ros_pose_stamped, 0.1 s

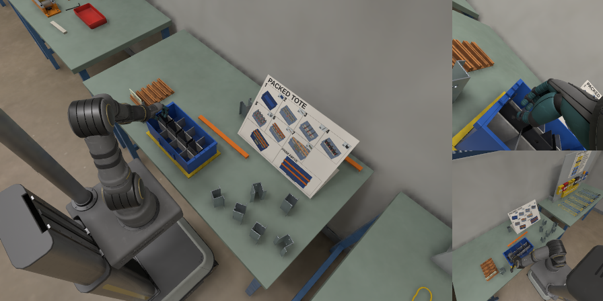R 355 276 110, 21 5 -98, 98 6 21, 12, tips 12 27 105, 18 52 105, 4 52 105. Base. Camera 61 -450 1031, 36 39 -85, 74 -67 0
pose: {position: {x: 0.3545, y: 0.2759, z: 0.1102}, orientation: {x: 0.679, y: 0.726, z: 0.090, w: 0.060}}
gripper: {position: 0.0116}
thumb: {thumb_x: 0.0121, thumb_y: 0.0274, thumb_z: 0.1046}
index: {index_x: 0.0178, index_y: 0.0517, index_z: 0.1050}
middle: {middle_x: 0.0039, middle_y: 0.0515, middle_z: 0.1050}
base: {forward: 0.0000, left: 0.0000, turn_left: 0.000}

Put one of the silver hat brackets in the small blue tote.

pose: {position: {x: 0.3548, y: 0.2760, z: 0.1130}, orientation: {x: 0.679, y: 0.726, z: 0.090, w: 0.061}}
thumb: {thumb_x: 0.0122, thumb_y: 0.0278, thumb_z: 0.1041}
index: {index_x: 0.0178, index_y: 0.0518, index_z: 0.1050}
middle: {middle_x: 0.0039, middle_y: 0.0509, middle_z: 0.1050}
base: {forward: 0.0000, left: -0.0002, turn_left: 0.000}
